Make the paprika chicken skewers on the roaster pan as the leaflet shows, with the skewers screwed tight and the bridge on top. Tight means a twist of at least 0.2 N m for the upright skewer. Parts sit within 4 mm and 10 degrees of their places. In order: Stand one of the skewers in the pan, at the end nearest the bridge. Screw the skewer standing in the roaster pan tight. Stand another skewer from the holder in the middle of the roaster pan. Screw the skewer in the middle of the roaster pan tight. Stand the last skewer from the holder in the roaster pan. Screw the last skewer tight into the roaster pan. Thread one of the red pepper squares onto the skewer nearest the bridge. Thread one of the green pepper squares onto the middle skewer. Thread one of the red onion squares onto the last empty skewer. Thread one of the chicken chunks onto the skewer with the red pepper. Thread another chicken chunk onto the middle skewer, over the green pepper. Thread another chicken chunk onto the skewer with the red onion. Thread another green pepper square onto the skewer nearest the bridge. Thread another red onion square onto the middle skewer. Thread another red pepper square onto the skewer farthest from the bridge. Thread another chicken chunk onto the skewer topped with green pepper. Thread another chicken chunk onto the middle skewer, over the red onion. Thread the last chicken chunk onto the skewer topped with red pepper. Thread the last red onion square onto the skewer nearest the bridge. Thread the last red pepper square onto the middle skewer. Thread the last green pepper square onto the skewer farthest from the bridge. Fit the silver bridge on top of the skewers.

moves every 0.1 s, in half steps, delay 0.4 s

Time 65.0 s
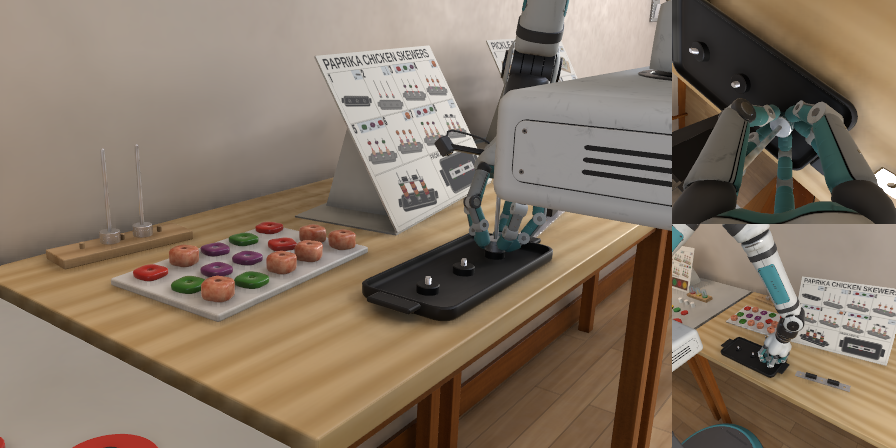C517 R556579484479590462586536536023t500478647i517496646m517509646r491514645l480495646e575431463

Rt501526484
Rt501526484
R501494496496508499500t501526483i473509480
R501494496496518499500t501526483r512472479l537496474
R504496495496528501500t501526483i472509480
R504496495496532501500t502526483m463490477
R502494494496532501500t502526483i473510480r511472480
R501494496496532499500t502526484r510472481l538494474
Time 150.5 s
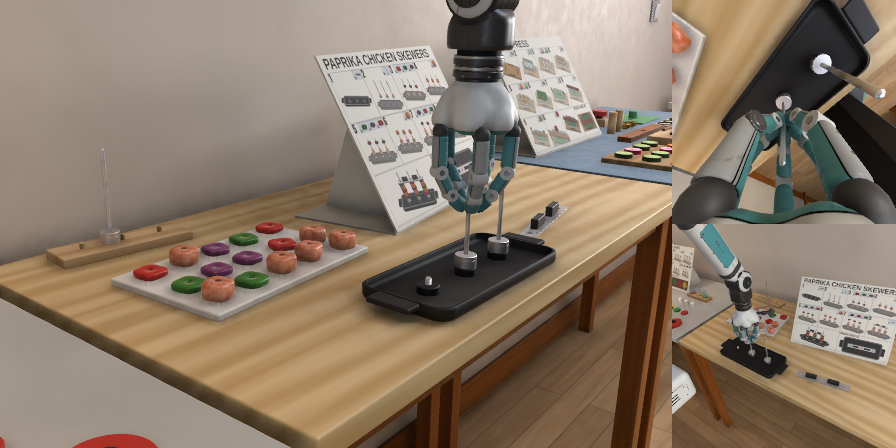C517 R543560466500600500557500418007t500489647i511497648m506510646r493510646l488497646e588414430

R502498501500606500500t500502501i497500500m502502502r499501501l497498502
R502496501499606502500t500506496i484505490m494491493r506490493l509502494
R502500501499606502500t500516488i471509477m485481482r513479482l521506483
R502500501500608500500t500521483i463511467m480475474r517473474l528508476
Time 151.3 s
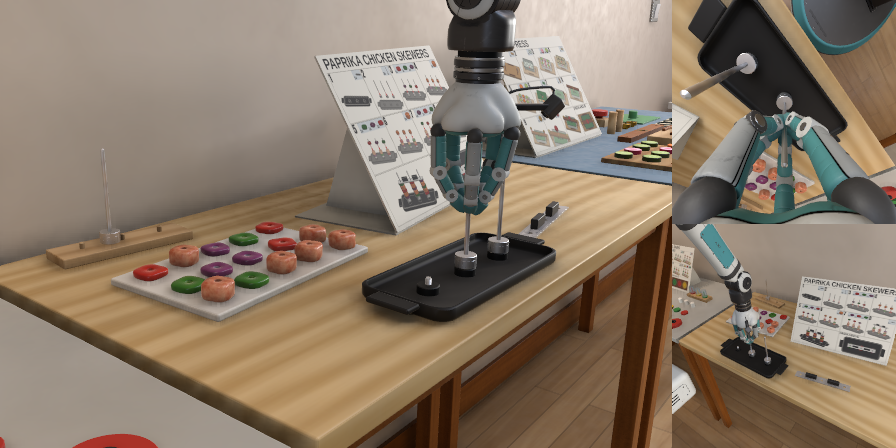C517 R543561466500600500421500439001t500493645i507498648m506507645r496509645l492498644e588414430

R501496503500606500500l524506481
R501496503500608500500
R501496503502608501500
R501496503502606501500m480476474
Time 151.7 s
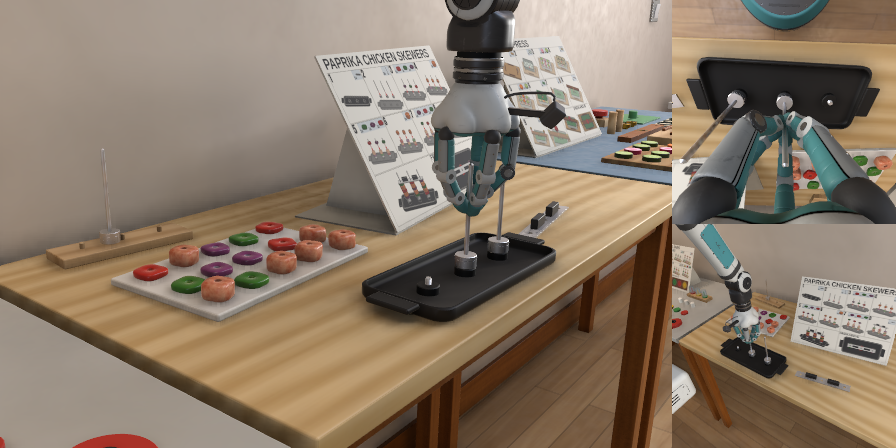C517 R543561466500600499403500523001t500493645i507498649m506507645r496508645l493499643e588414430

R501496503500592500500
R502496505499554502500
Rm479476474r514474477l523506482
R503496503502502501500
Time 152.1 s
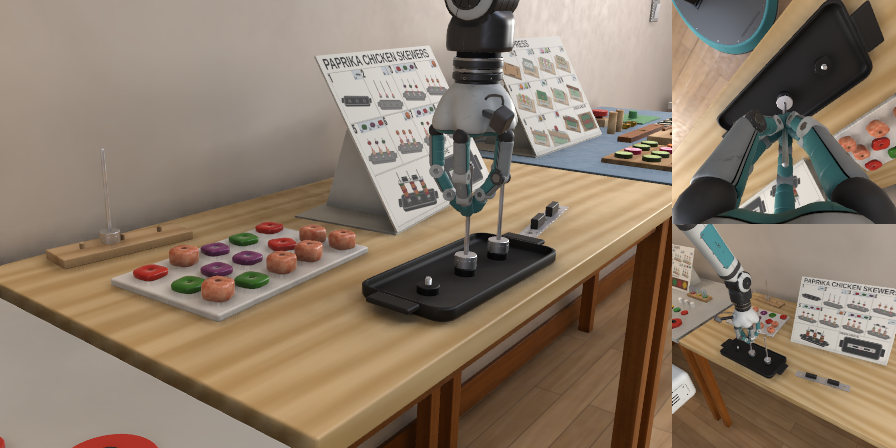C517 R543561466500600500448500586001t500493645i507498649m506507645r497508645l493498643e588414430

Rm479476473
hold
Rt500513491i475508482m485483484r509482486l516504489
Rt500503498i494502497m496496497r502496497l504501498
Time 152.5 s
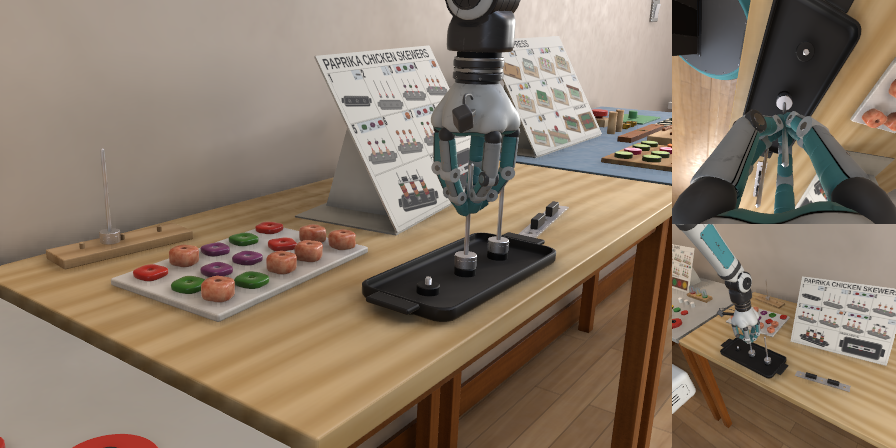C517 R543561466500600500471500596000t500493645i507498649m506507645r497508645l493498643e588414430

Rt500499500i501500499m500501500r500501500l499500500
R503496503m500501500
Rt500500499i500501498r499501499l499500499
Rt500500499i500501498m500501499r499501499
Rt500498499i503500499m502504500r498503500l497500500
Rt500492500i509498498m504507500r494506501l491497501
Rt500489501i512496498m504507501r494506502l489497502
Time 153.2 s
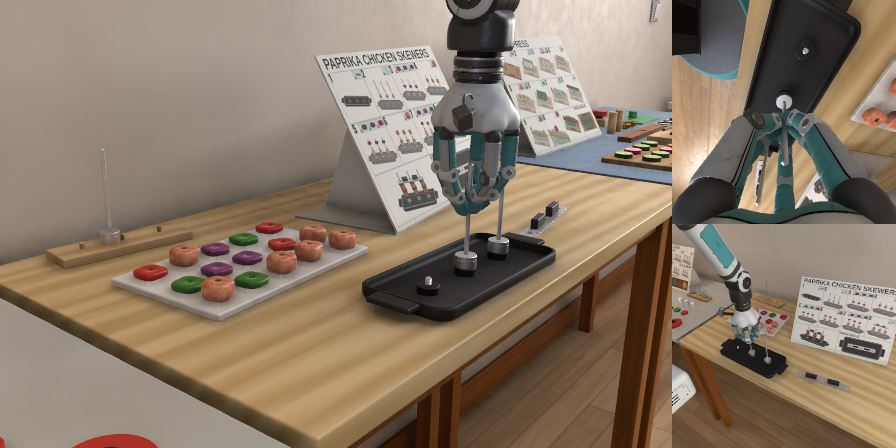C517 R543561466500600500471500596004t500490646i510496649m508508646r496509645l491497644e588414430

Rt500491501i509497499l492497502
Rt500496501i504498500m502503501r497503501
Rt500500501i500500501r498501501l499500501
Rl500500501
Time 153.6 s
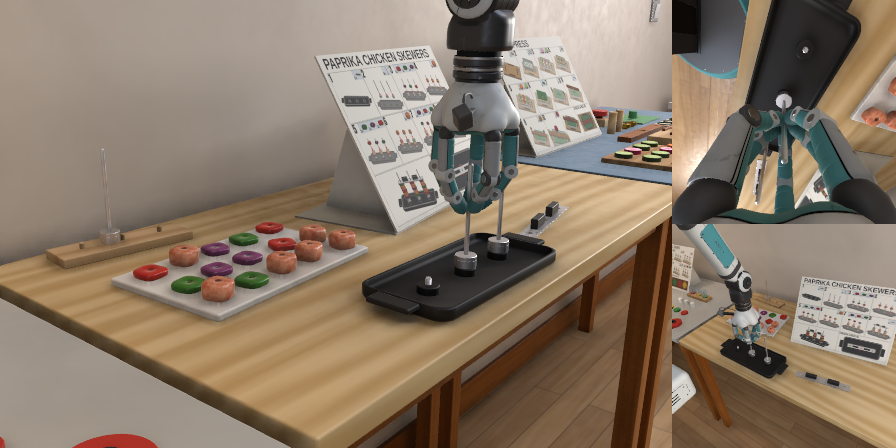C517 R543560466500600500470500596014t500485645i514496647m510512645r493513645l486496644e588414430

R502498501
R502496501500488500500m500501500
R502496501500448500500
R503498499500412500500
R503498499500396500500
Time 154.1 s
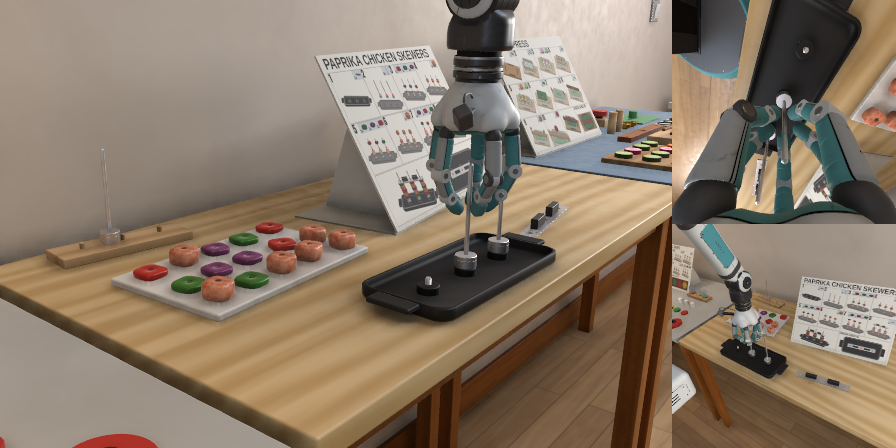C517 R543560466500600500470500595024t500480647i520494647m512516646r488516647l480494646e588414430

R502498501500394500500
R502498501500394500500
R502498501500392500500
R503498499502392501500
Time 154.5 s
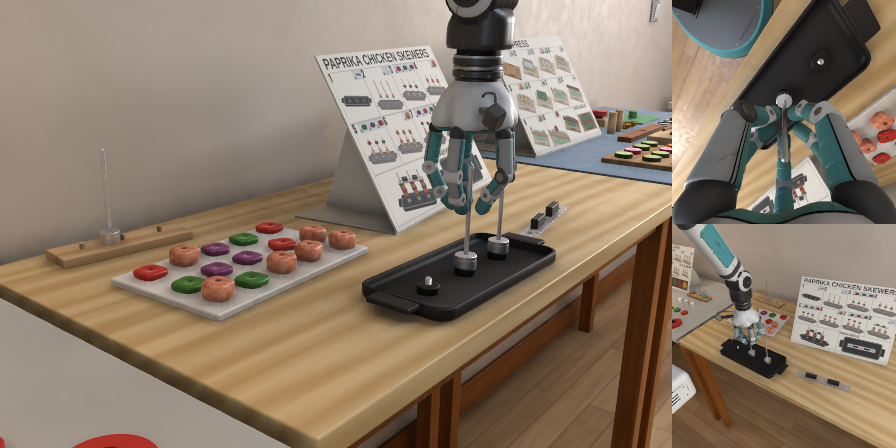C517 R543560466500600500432500573025t500480647i520494647m512516646r488516647l481494647e588414430

R503498499502394501500
R503498499500394500500
R502498501500394500500
R504498501500394500500
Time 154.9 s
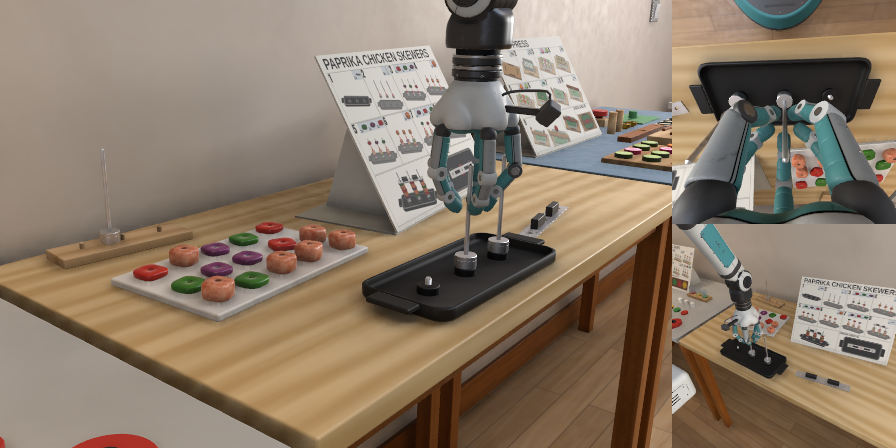C517 R542560466500600500400500502025t500480647i520494647m512516646r488516647l481494647e588414430

R504498501500394500500
R502498501500394500500
R503498499502392501500
R503498499502392501500
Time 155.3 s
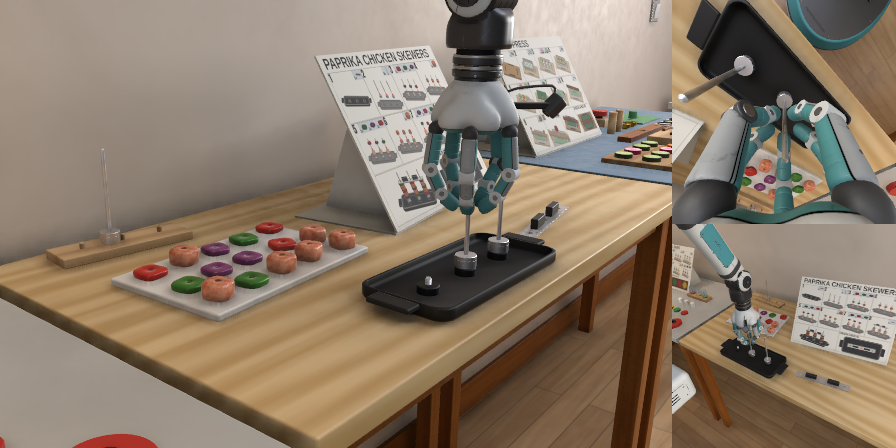C517 R543560466500600500428500430025t500480647i520494647m512516646r488516647l481494647e588414429

R502498501500394500500
R502500501500394500500t500501500i499500500
R502500501500422500500t500505500i496501500m498497500r502497500l504501500
R504500499500464500500t500506500i495502500m496495500r503496500l507502500
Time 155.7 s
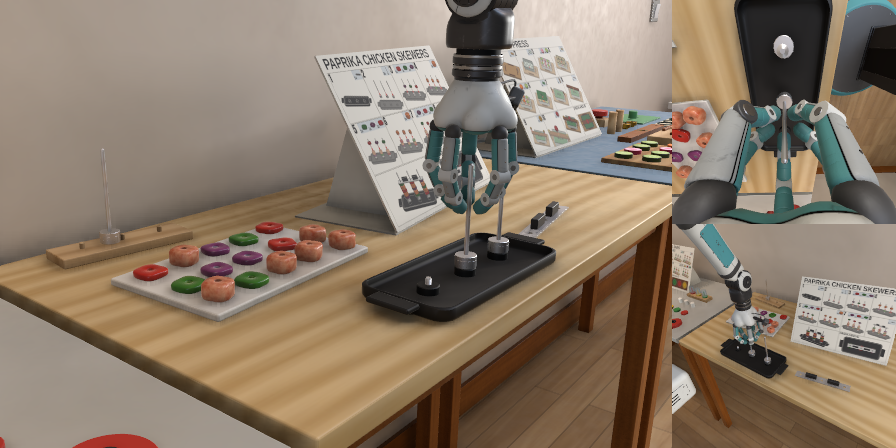C517 R543560466500600500500500400025t500480647i520494647m512516646r488516647l481494647e588414429

Rt500506500i494502500m494492500r503496500l505501500
Rt500506500i494502500m497496500r503496500l505502500
Ri494502500m497496500r503496500l505502500
Rt500502499i498500499m499499499r501498499l502501499
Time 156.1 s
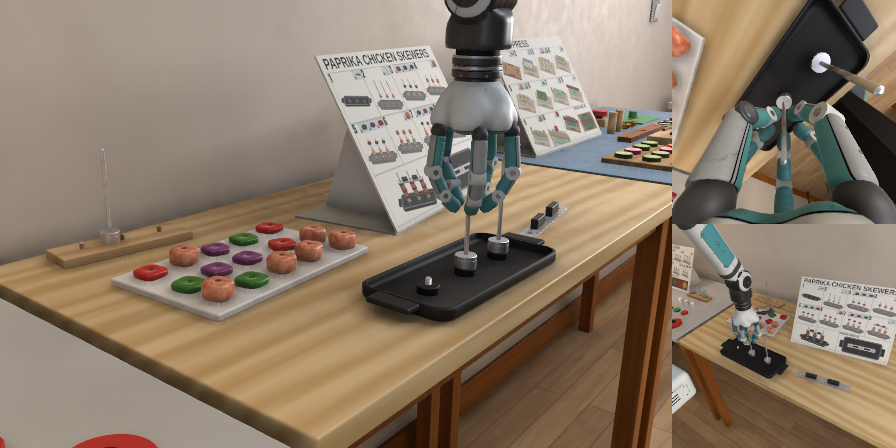C517 R542560466500600500560500420021t500482647i518494647m511516647r489515647l482494647e588414430

Rt500505497i493502496m495494496r504494496l507502496
Rt500501499i498501499m500499499r501499499l502500499
Rt500504500i495502500m498497500r503497500l504501500
Rl499499501
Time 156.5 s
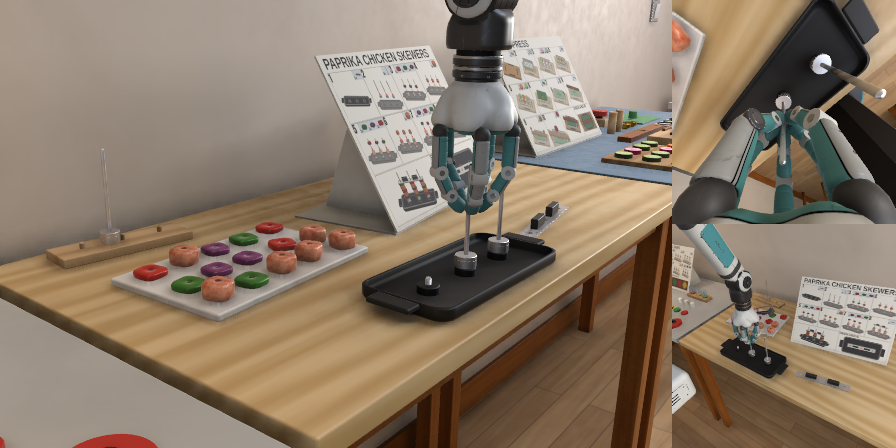C517 R543560466500600500560500420009t500489647i512496648m507510647r492511647l488496647e588414430

Rt500505500i493502501m498496500r503497500
Rt500506499i492502500m496494501r504495500
R502500501500526500500t500503499m495493501r502498499l502500499
R502500501500570500500t500510494i484505489m492489491r508490492l513503493
R502500501499598502500t500514490i478506483m490484484r511485486l519505488
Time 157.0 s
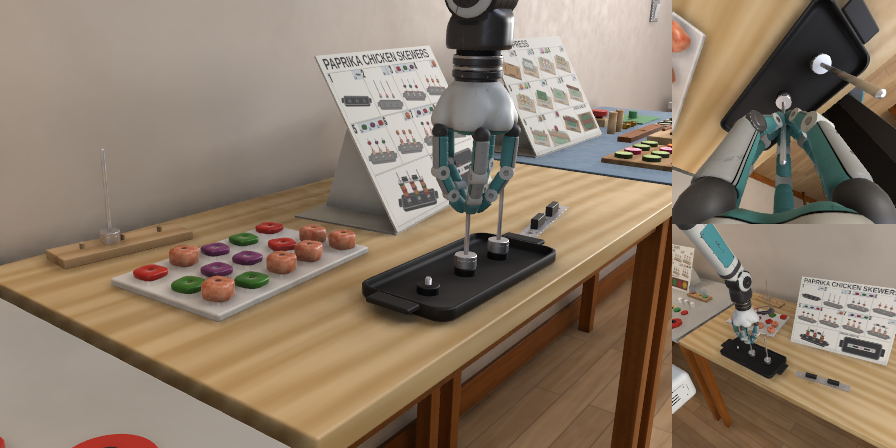C517 R543560466500600500560500420006t500490648i511497649m506509648r493509648l488497647e588414430

R502498501499606502500t500517488i475507479m488480479r513481483l522507485
R502496501500606500500t500518488i475507479m485479479r514479482l522507484
R502494501500606500500t500520486i472509477m482477477r514476479l524506482
R502494501500606500500t500522484i469511473m480475474r515473476l527506479
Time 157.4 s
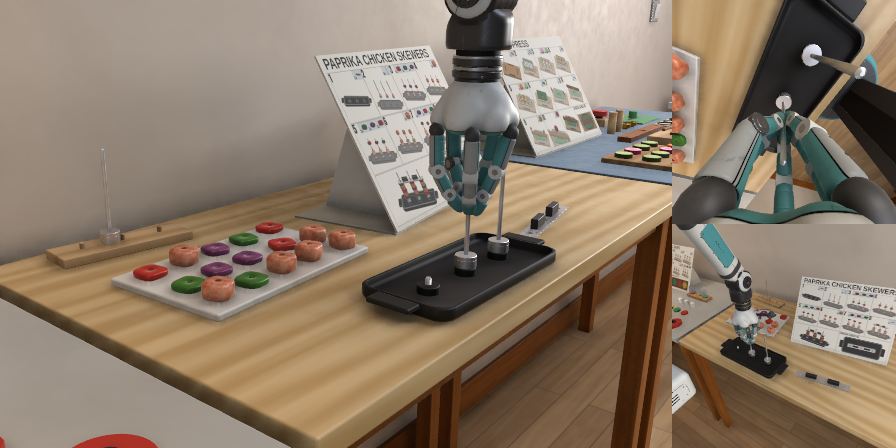C517 R543560466500600500531500405001t500492648i507499649m504507650r494508647l490497646e588414430

R502494501500608500500t500523483i467511471m479475473r515472475l528506478
R502494501500608500500i467512471
R502494501499606502500
R502494501499606502500
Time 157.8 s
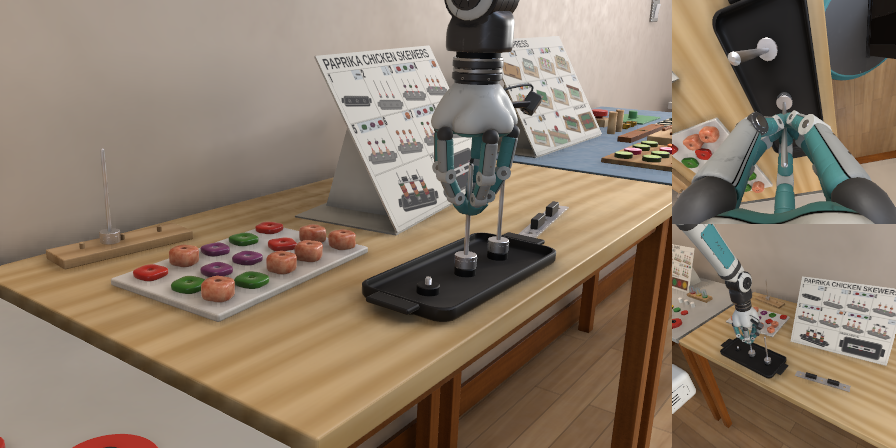C517 R543561466500600500454500411000t500493646i507498647m505507647r497508646l492499645e588414430

R501494503500608500500t501523482i468513471m478476473r514471474l528505477
R501494503500608500500
R502494501500606500500t501523482r512471475l528503477
R501494503499606502500t501523483i468515471m476479475r510470476l528502478
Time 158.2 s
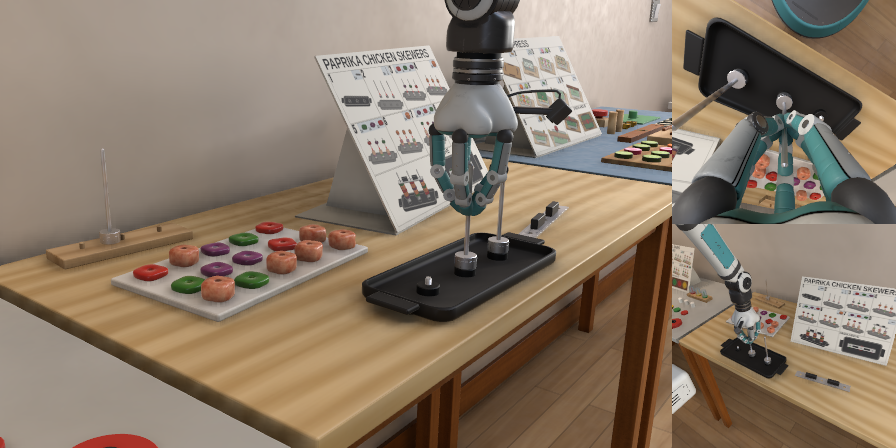C517 R543561466500600500405500470000t500493646i507498647m506506647r497508646l492500645e588414430

R501494503499608502500t502523483i469516471m475480475l529499478
R502494501502608501500t502524482i468517470m474481475r507469476l528498478
R499494502502600501500t502524482i469519470m472482474l528496478
R499494502500562500500t503524482m472483475r505469476l528495478
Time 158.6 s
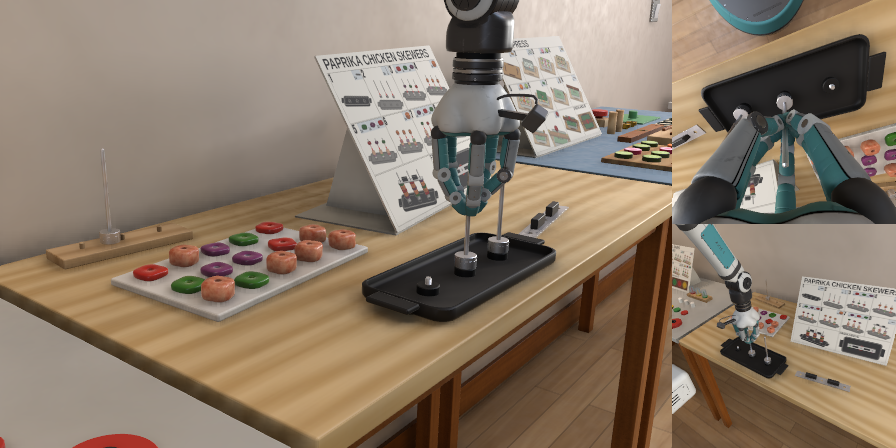C517 R543561466500600500412501547000t500493646i507496648m508505647r500509645l493502644e588414430

R501494503500524500500t503524482i466513470m471484476l529495477
Rt504524482m470484476r505469477l529495477
R499494502t504524481m469485475r504469477l529494477
Rt503519487i474512479m476486481r506475482l523499483
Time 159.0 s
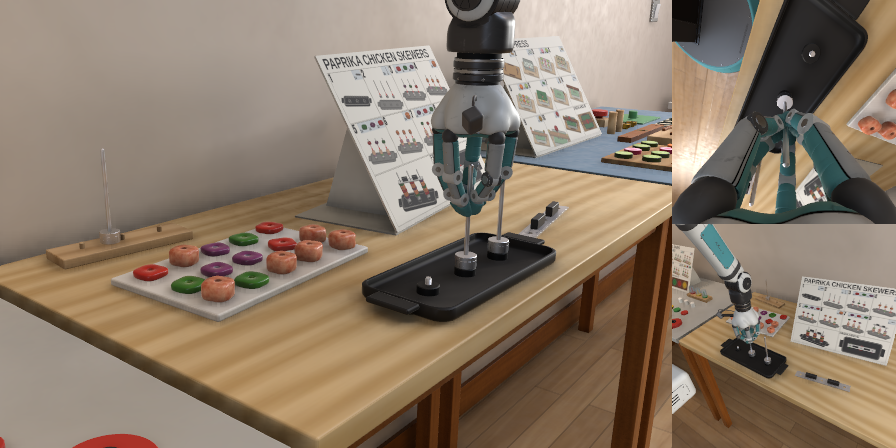C517 R543561466500600500466500594001t500493646i508495648m509503646r502509644l494503643e588414430

Rt501507496i490505494m492495495r502492495l508499495
R499492502t500499500i499500500m500501500r499500500l499500500
Ri499500499r499500500
Rt500500499i498501498m499501499r499500499
Rt500501499i498501498m499501499r499500500l500499500
Rt500497499i502502497m499505499r494503501l495496501
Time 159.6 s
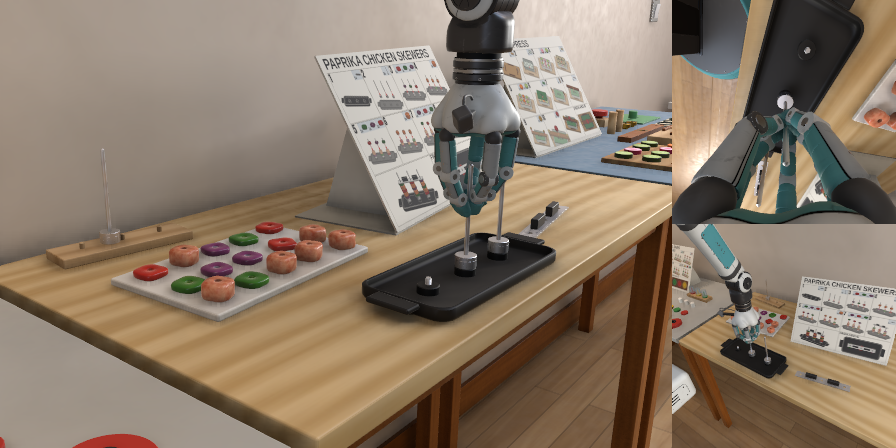C517 R543561466501600499471501596003t500492646i510494649m511503647r503509644l494502643e588414430

Rt500493499i505502497m501507499r492506501l491494501
Rt500488499i508501497m503509500r490508501l488493501
Rt500487500i510499499m504511501r489508501l486493502
Rt500488501i511497500m505512501r489509501l486494502
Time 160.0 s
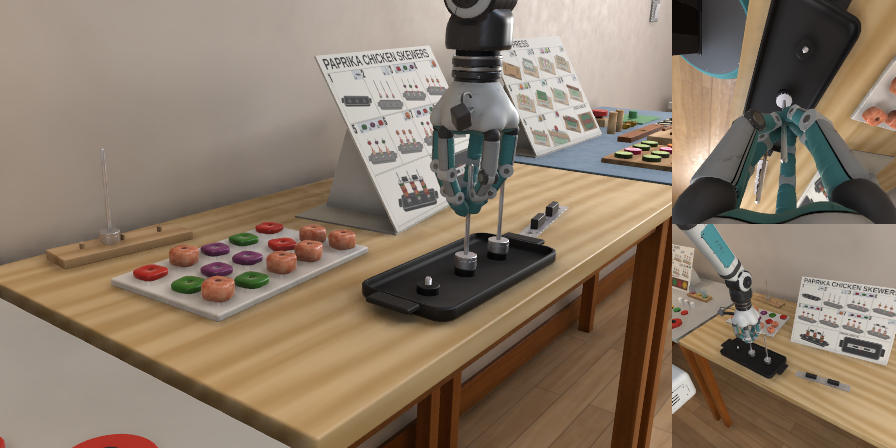C517 R543560466500600500471500596008t500489647i513492650m512506647r501511645l491501645e588414430

Rt500491500i510497500m504511500r491508500l489496501
Rr495505500
Rt500497500l498499500
hold
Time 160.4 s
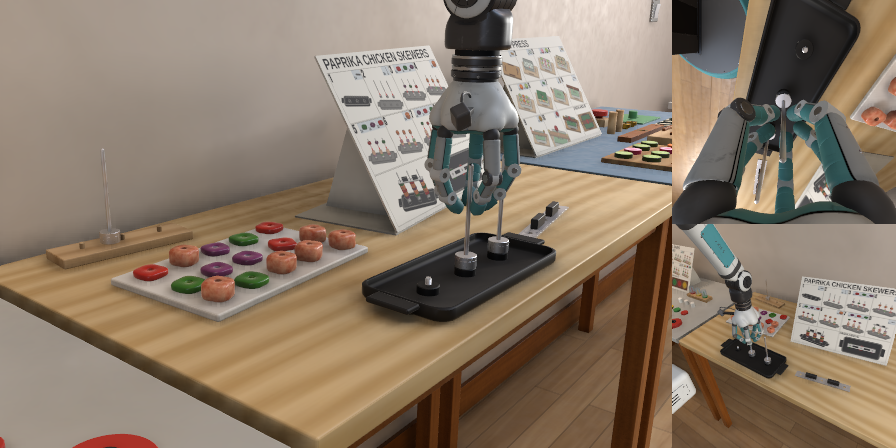C517 R542560466500600500471500596032t500475646i522493646m515518647r487520646l476493646e588414430

hold
R503498499499492502500
R503498499499456502500
R504500501500416500500
R504500501502396501500
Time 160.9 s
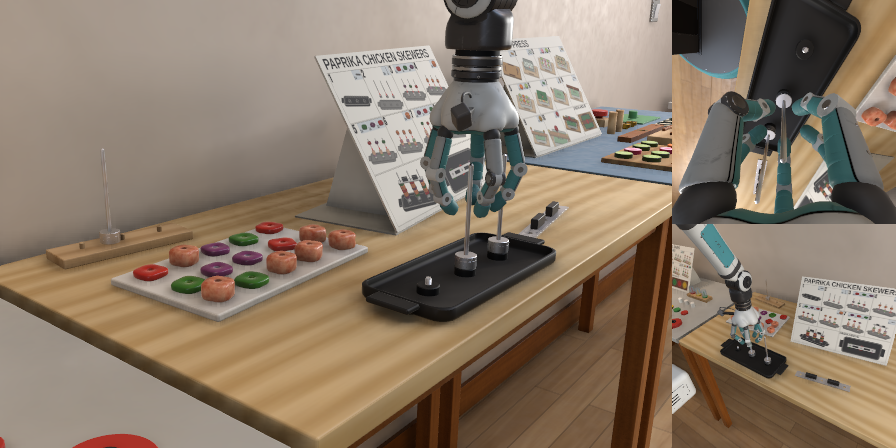C517 R543560466500600500471500596045t500469647i529490646m518525646r483524646l471491647e588414430

R502500501503394499500
R501506498502414488500
R497516497505440474500
R495524496509466465500
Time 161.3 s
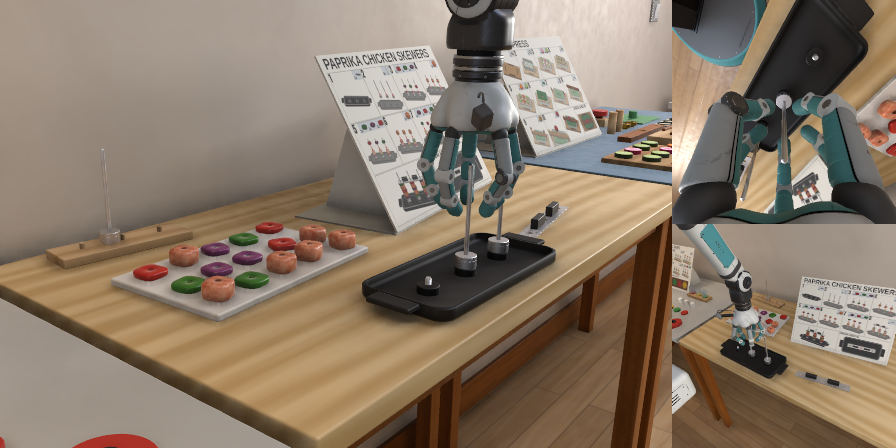C517 R543560466500600500442500582045t500469647i529490646m518525646r483524646l471491647e588414430

R496526499511488464500
R498524499513498464500
R499522497515500465500
R499524497514500469500
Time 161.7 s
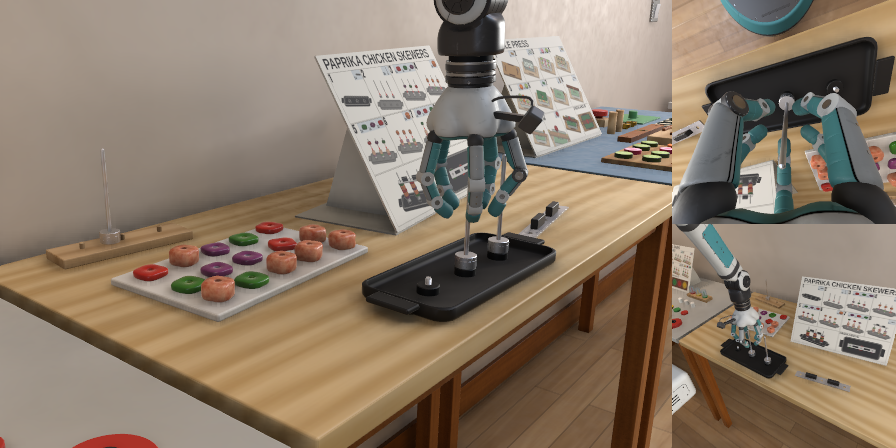C517 R543562466508600503405507531045t500469647i529490646m518525646r483524646l471491647e584416430

R499526497512500473500
R500528500508502484500
R502528501
R504524499499500502500
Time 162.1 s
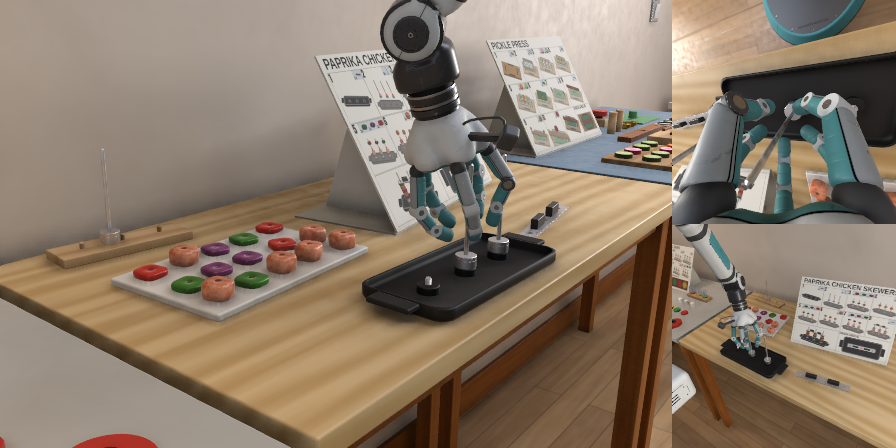C517 R542568466534593513409530527045t500469647i529490646m518525646r483524646l471491647e571425430

R504520499498500506500t500501500l501500500
R504518501497500508500t500502499i497501499m498498499r501498499l503501499
R504516501497500508500t500501500i500501500m500500501r499500500l501500500
R503510499498500506500t500504500i497501500m498497500r502497500l503501500
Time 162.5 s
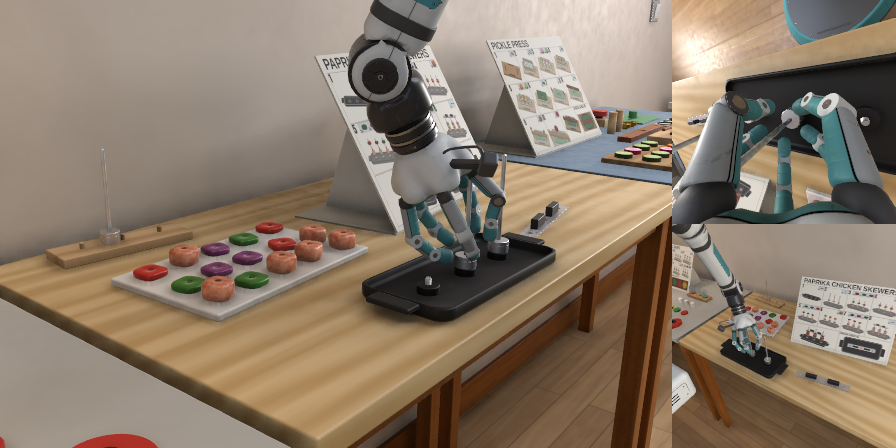C517 R542574466546587518414540530045t500469647i529490646m518525646r483524646l471491647e563433431

Ri497501501m498497501l504501501
Rt500504500i496501500m498496500
Rt500505500i496501500m498496500r502497500l505502500
Ri495502500m497496500r502497500l506502499
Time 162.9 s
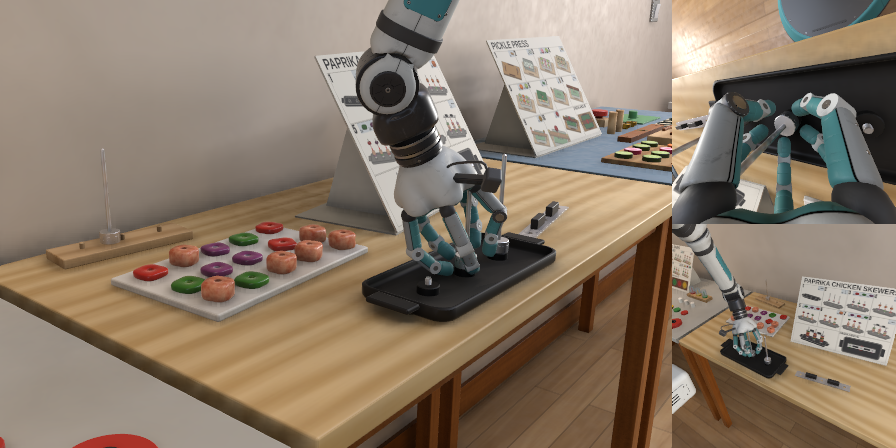C517 R542578466543589516412537529043t500470646i528491646m517524646r483524646l473491646e562435432

Rt500505500m497496500r502497500l506502499
Rt500505500i495502500m497496500r502497500l505502500
Rt500503500i495502500m500500499r502497500l501500500
Rt500499499i495501499r503497500l500500499
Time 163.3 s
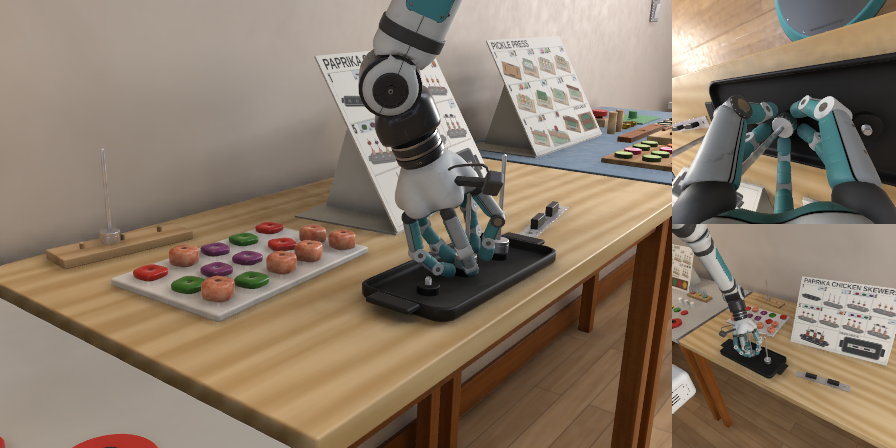C517 R542579466542589516412536529035t500475646i524492646m515520647r485521646l476492647e562435432

R504500501t500499499i499500499m500500499r503496500l500500499
Ri500500499
Rt500504499i494502498m497496498r502496498l506502498
Rt500513494i481506490m489485491r510487490l518506490
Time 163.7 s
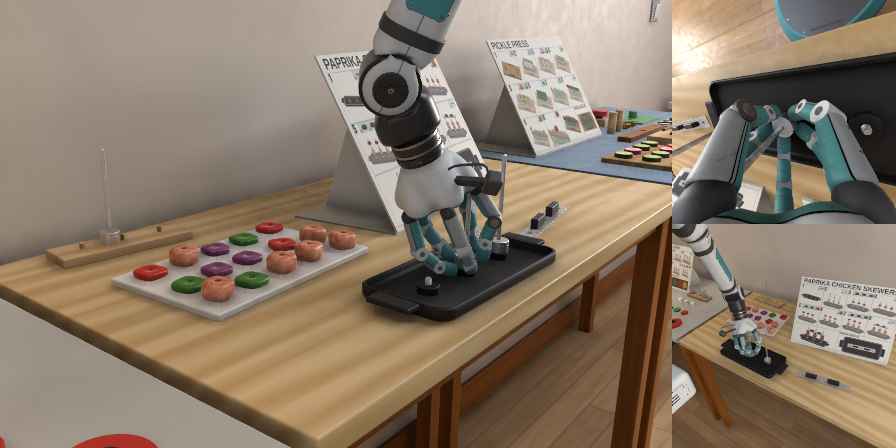C517 R542579466542589516412536529029t500479647i520494647m514519648r487518646l480493648e562435432

Rt500518491i474508485m485480486r514481485l524508485
Ri475508484
R502498501r513482486
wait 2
R501498503500514500500
R501498503500528500500
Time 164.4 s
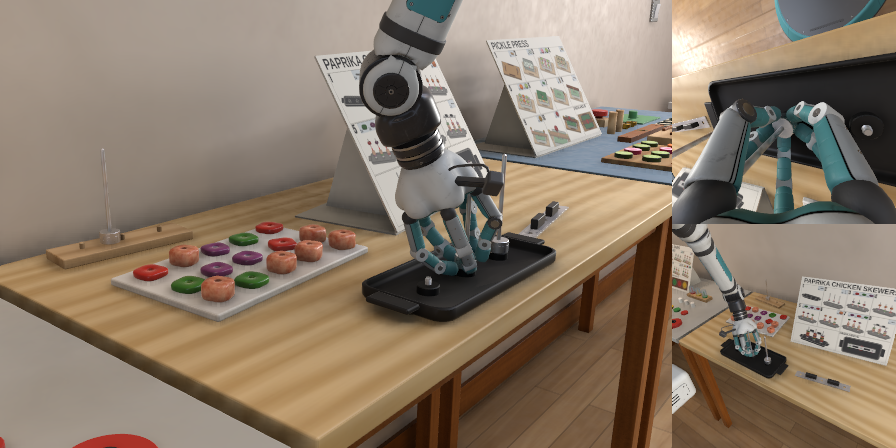C517 R542579466542590516411536529024t500480646i518495646m513518646r490515646l481494646e562435432

R501498503500534500500t500517490i475508483m485481485r513481485l524507484
R501498503500536500500t500519488i472511480m483479483r513478483l526507482
R501498503500538500500t500522486i470513477m480478480r513475481l529506480
R503498503501538498500t500523485i469515475m478478479r513474481l531505479
R503498503501536498500r512474481l531504479
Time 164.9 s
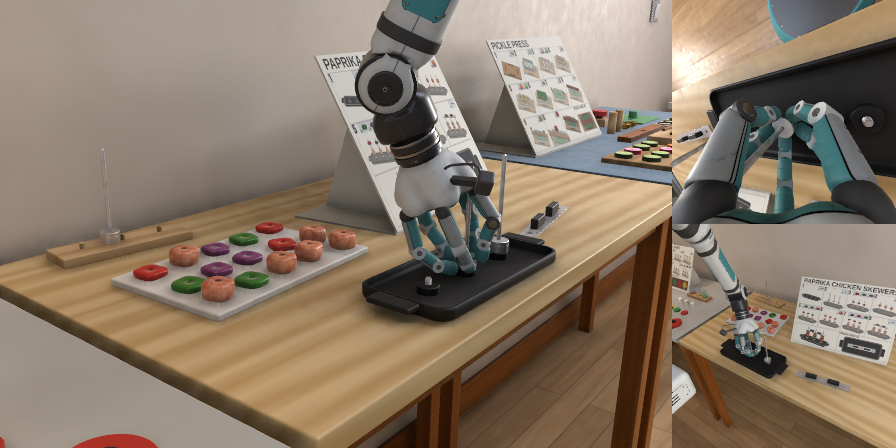C517 R542579466543590510416536540024t500480646i517493647m514517646r491515645l481495646e562436434

R503496503501536498500i470517475m475480480r511474482l531503479
R503496503501538498500m474481480r510474482l531501479
R501496503499538497500
R501496503499538497500i470519474m471483480r508473482l531499479
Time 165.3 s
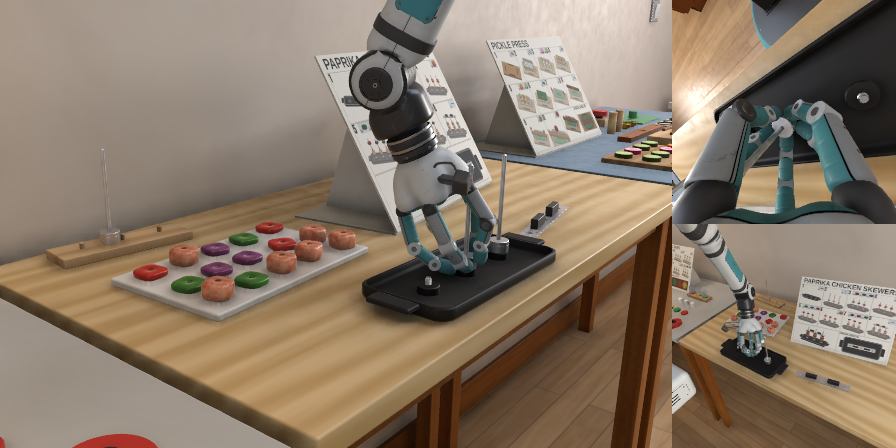C517 R542579466544590498430536562024t500480646i517491646m517514645r493516644l481497645e563438437

R503496503501536498500
R501496503500522500500m469486480r507472483l532497479
R502496501i471521474m468487480r506472483l533496479
Rt501524485i471522474m467488480r505472484l533494479
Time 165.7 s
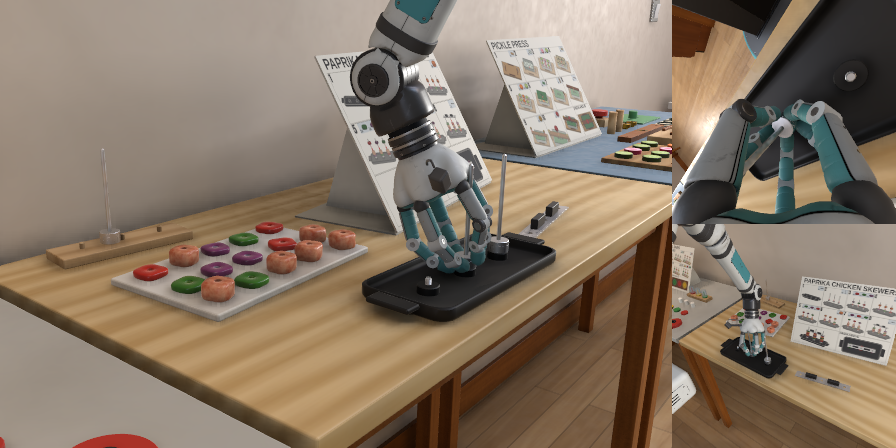C517 R542579466542590486448536578024t500480646i517491646m518512645r494516644l481497645e564439441

hold
Rt501518489i475516480m474489485r506478488l527498484
Rt500506497i492506495m492495496r502492497l509499496
Rt500499500i501500500m501500500r500500501l500500501
